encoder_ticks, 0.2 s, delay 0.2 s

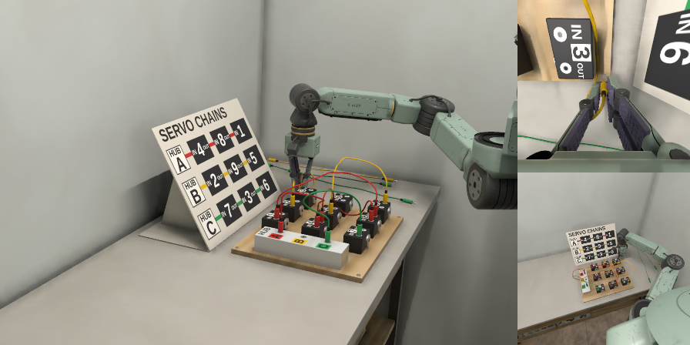R joints 61 102 -82 96 -79 97 -53, 733 -112 44, 0 -3 -100, 100 0 0, 10. Torso joints 599. Base. Camera 175 1447 604, 38 -87 -30, -91 -41 3
2742,3204,1110,3145,1149,3155,1441,10,599,0,0,2048

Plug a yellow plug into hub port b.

2745,3196,1117,3143,1160,3150,1438,7,599,0,0,2048
